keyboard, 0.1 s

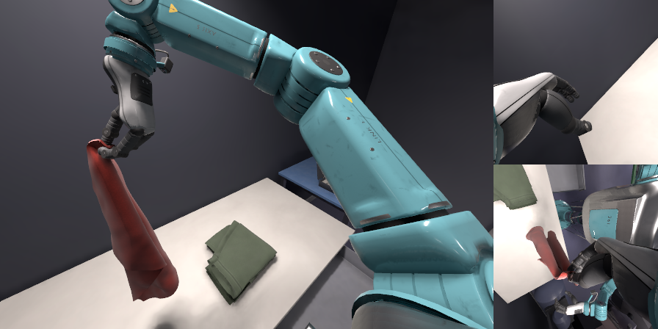R -241 107 273, -76 65 -3, 55 62 -56, 0, tips 12 40 124, 21 53 125, 4 55 125. L -535 317 80, -12 97 23, 45 26 -85, 56, tips 15 -11 125, 22 -82 125, 4 -83 125. Base. Head -38 28. Camera 1600, 0 47 88, 100 0 0

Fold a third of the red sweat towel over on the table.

R> s1
